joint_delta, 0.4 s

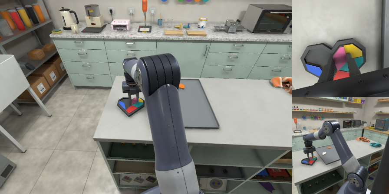R joints 1 44 65 0 71 14, 600 -14 35, 0 0 -100, -27 -96 0, 30. Torso joints 418. Base. Head -20 42. Camera 20 125 591, 70 -26 -67, -34 -94 0

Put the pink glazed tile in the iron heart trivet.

R500500501500499500515 B500500500 E499500
